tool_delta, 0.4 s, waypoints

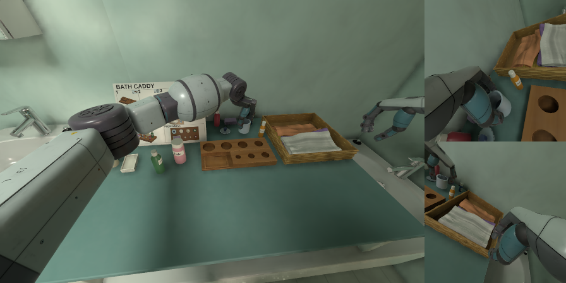R 589 340 438, -1 100 5, -10 -5 99, 26, tips 22 35 153, 30 81 154, 6 82 155. L 170 450 661, 0 100 0, -64 0 -77, 48, tips 21 -22 153, 30 -92 155, 5 -89 155. Base. Head -6 41. Camera 528, 0 66 75, 100 0 0

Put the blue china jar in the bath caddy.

R500500500500500500501t500499500 L496525467500500500485t501483497i499513498m500505499 B500500500
